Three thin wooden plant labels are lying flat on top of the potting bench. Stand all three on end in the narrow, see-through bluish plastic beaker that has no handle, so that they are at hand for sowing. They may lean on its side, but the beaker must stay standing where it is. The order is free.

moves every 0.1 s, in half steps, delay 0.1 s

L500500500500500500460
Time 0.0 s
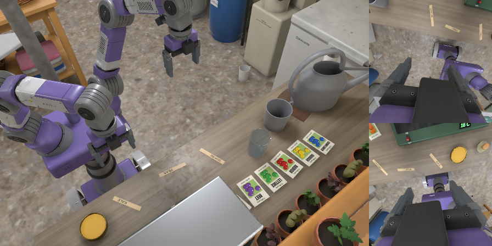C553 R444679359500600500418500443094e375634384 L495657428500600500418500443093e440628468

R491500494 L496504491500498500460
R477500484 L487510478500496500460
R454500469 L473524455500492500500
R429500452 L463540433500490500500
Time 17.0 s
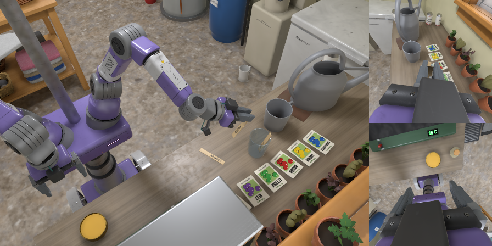C553 R411679337500600500418500443094e350629379 L556691403588543520522500403016e453636439

L592494513507508465500
L567504509505508472500
L541506506503506480500
L517504503500502490500
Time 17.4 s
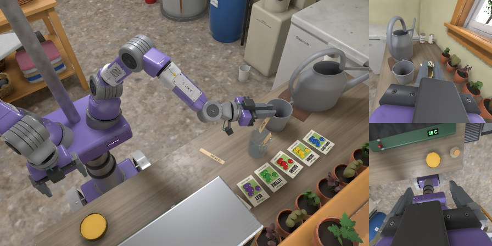C553 R412679337500600500418500443094e350629379 L573689405596520517517500401016e459643432

hold
L500502500500500500500
hold
L500504500
L500524500
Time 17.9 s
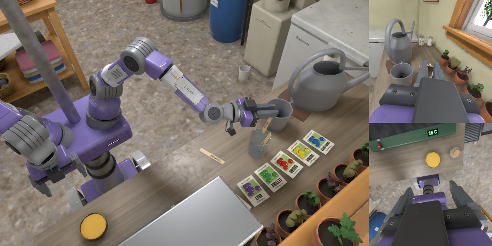C553 R411679337500600500418500443094e350629379 L575690405597518516517500401016e461645431

L498550501
L498578501
L500596500
L499600498
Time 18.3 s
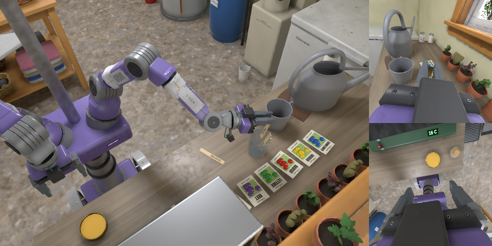C553 R411679337500600500418500443094e350629379 L574702406597518516517500401016e463648428

L500594500
L500576500
L500556500
L498536501
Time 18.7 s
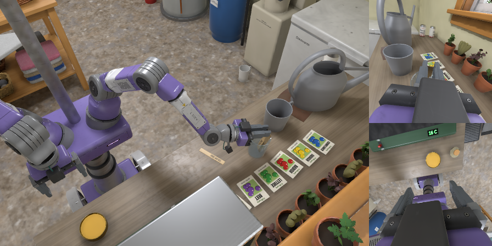C553 R411679337500600500418500443094e350629379 L574721405597518517517500401016e469658422

L499520498500500500515
L500510500500500500510
hold
hold
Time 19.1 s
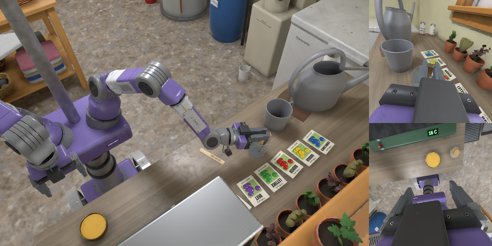C553 R411679337500600500418500443094e350629379 L574725405597517516517500401025e471661420

hold
hold
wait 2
L497494500499496508500
L496488501497494517517
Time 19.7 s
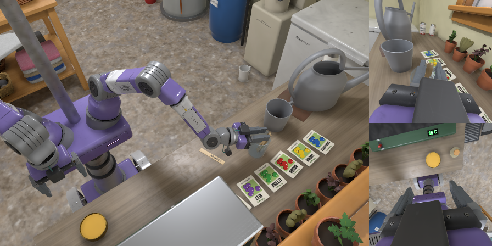C553 R411679337500600500418500443094e350629379 L574725405597518516517500401026e471661420

L489482498496494525500
L481480494494494533500
L469486487492498537500
L462498485492502537500
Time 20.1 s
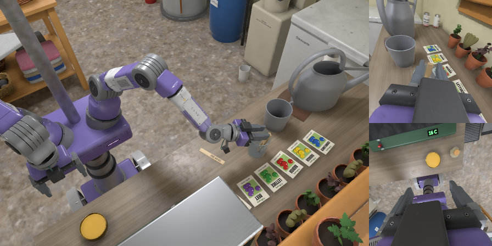C553 R411679337500600500418500443094e350629379 L572722405591535520521500402037e468655424

L460508484493504539500
L460516484493506539500
L459520483494510536500
L460522484495514535500
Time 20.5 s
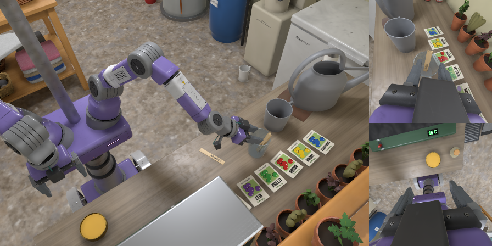C553 R411679337500600500418500443094e350629379 L563723401578561515518500402043e466649431

L461524483497518534500
L461526483497520534500
L461528483499520533500
L462526485500522532500
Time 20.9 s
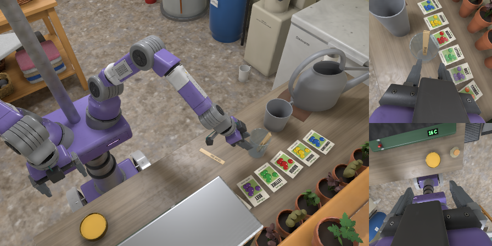C553 R411679337500600500418500443094e350629379 L554728398561579504506500400043e467647438

L464528486502524530500
L465528488503526529500
L465530488502526528500
L465532488504526527500
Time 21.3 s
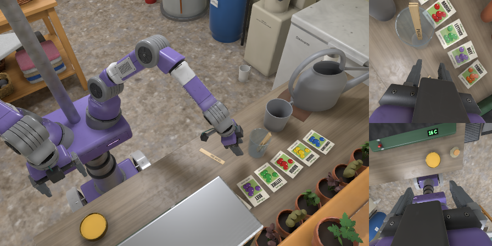C553 R411679337500600500418500443094e350629379 L546734394541591496488501401043e471650442

L466532490506528525500
L469532490507530524500
L473534492509530523500
L474534494511530522500
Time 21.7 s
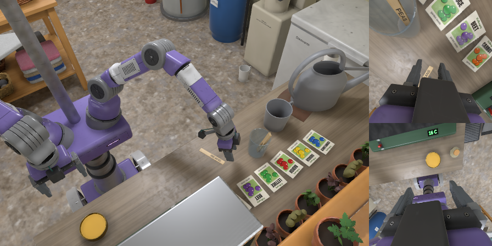C553 R411679337500600500418500443094e350629379 L539741392521597493468500405043e476655443

L478534496509530520500
L483532497510530518500
L490524500509524516500
L496514501507516510500
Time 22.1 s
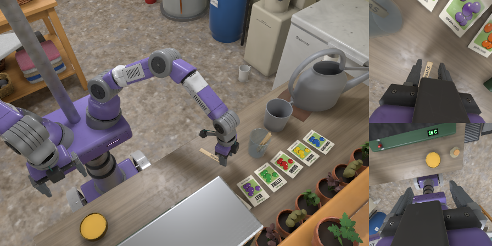C553 R411679337500600500418500443094e350629379 L534748391505600497447500415043e480663441

L498506501503508505500
hold
hold
L500512500
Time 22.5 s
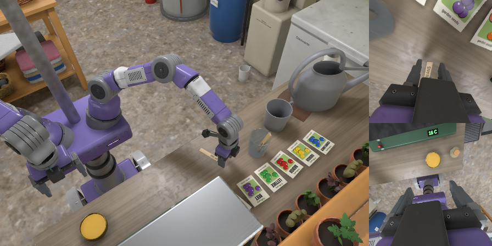C553 R411679337500600500418500443094e350629379 L533750391499600500440500420043e482666439

L500522500
L501526502
L501522502499500498460
L500518500499500498460
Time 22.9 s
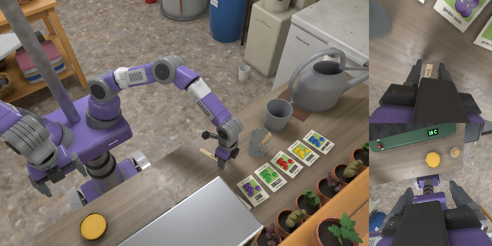C553 R411679337500600500418500443094e350629379 L534754391499600500440500420043e483668439

L500510500500498500460
hold
L500502500500500500500
L499502498500502500472
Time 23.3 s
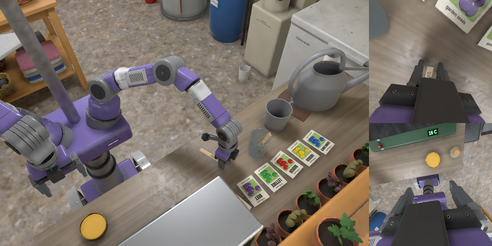C553 R411679337500600500418500443094e350629379 L534756391500600500441500419028e483669438

hold
L500502500500500500500
hold
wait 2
L502488499497504495500
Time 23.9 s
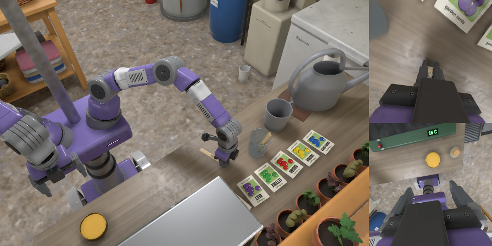C553 R411679337500600500418500443094e350629379 L534756391500600500441500420016e483668438

L503468498491510487500
L508436497485516482500
L510412498479518478500
L514402500477518477500e468440559
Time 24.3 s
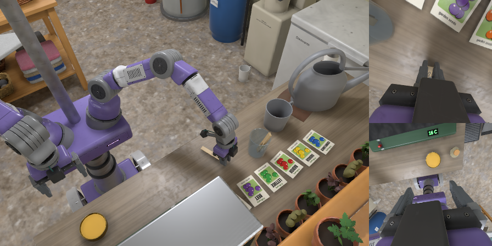C553 R411679337500600500418500443094e350629379 L534749391508599493435500424016e480661443

L519404499477516477500
L523408501476514476500
L526410502473510475500
L528414505471506476500
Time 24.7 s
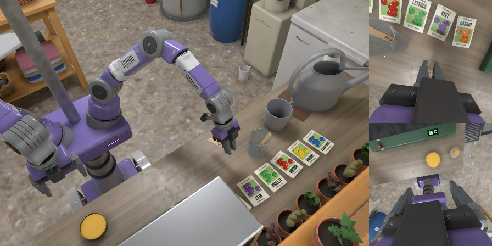C553 R411679337500600500418500443094e350629379 L538728391524593474426501433016e472649455

L531418505471504476500
L535424507471500476500
L537428508471498476500
L539434510473494475500
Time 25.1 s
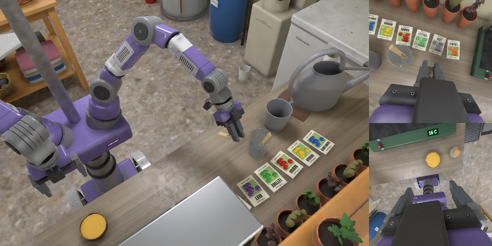C553 R411679337500600500418500443094e350629379 L545710392540580454424500434016e465643464

L541440513473490475500
L542446515474488477500
L544452518476484476500
L547462518477482474500
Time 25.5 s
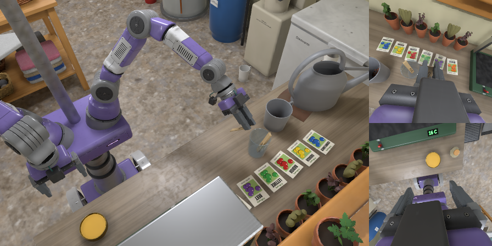C553 R411679337500600500418500443094e350629379 L554696395556560443429500430016e462640469

L547470518478480476500
L545480519481478477500
L544488521481476477500
L538496520483476475500
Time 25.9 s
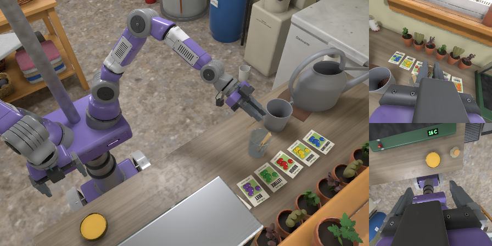C553 R411679337500600500418500443094e350629379 L564689399574539445440500420016e462641471

L533504519486476476500
L524504513489480481500
L513504508494484487500
hold
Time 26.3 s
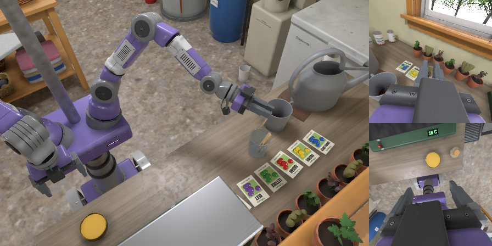C553 R411679337500600500418500443094e350629379 L571689403587520456455500411016e466643467

hold
hold
hold
L500524500
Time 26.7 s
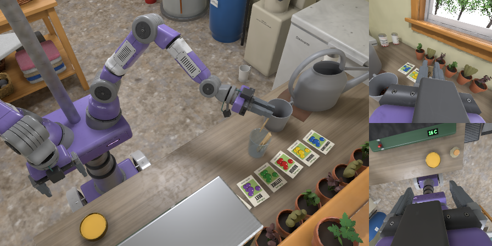C553 R411679337500600500418500443094e350629379 L572689403589518459458500409016e466644467

L500552500
L501580502
L503594500
L500598500
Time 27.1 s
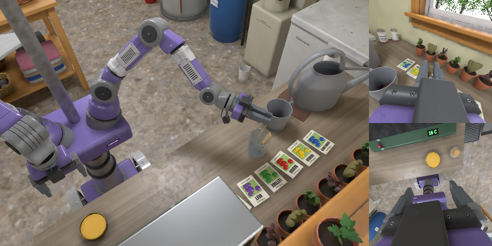C553 R411679337500600500418500443094e350629379 L572702403589518459458500409016e471648466

L500592500
L500576500
L500558500
L500536500
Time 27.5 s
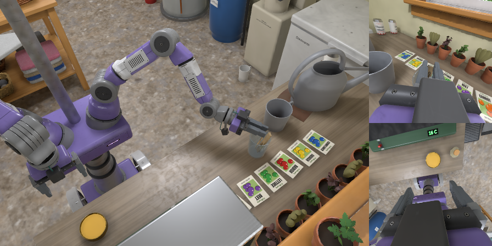C553 R411679337500600500418500443094e350629379 L572721403589517459458500409016e479658466

L500520500500498500514
L500510500500500500510
hold
hold
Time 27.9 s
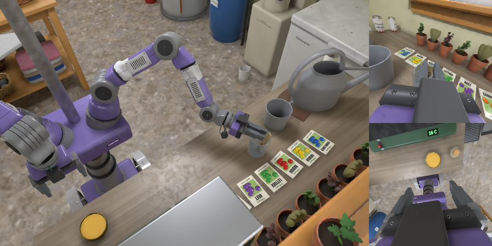C553 R411679337500600500418500443094e350629379 L572725403589517459458500409016e482662465

hold
hold
hold
hold
L498484501
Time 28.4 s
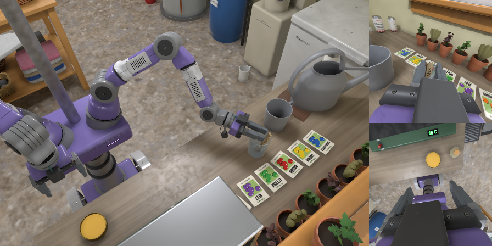C553 R411679337500600500418500443094e350629379 L572725403589517459458500409026e482662465

L492464503500498500533
L479438508
L463418516
L444418527
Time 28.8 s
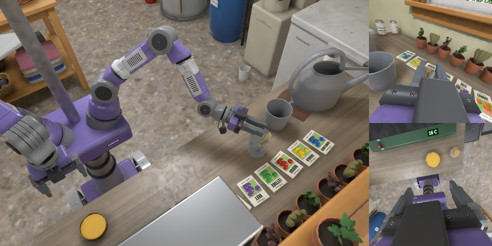C553 R412679337500600500418500443094e350629379 L569715405590517459459500409035e477656466

L428432533
L425448536
L430462532
L447480525
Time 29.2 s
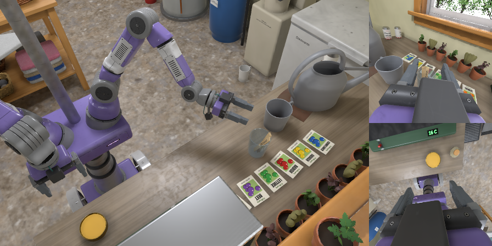C553 R411679337500600500418500443094e350629379 L553701412590517459459500409059e461640469

L467492516
L486498508
hold
hold
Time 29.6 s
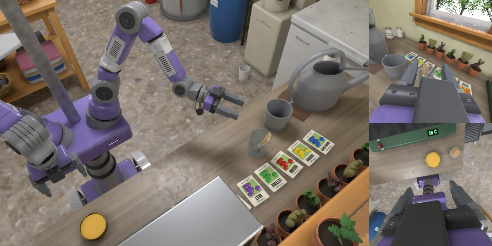C553 R411679337500600500418500443094e350629379 L547699414590517459459500409059e453635470

hold
hold
hold
hold
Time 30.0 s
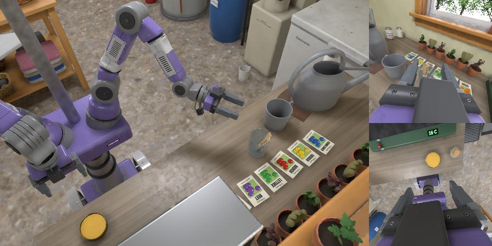C553 R411679337500600500418500443094e350629379 L547699414590517459459500409059e453635470

hold
hold
hold
hold
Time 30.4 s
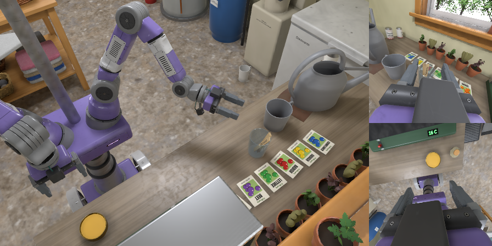C553 R411679337500600500418500443094e350629379 L547699414590517459459500409059e453635470

done
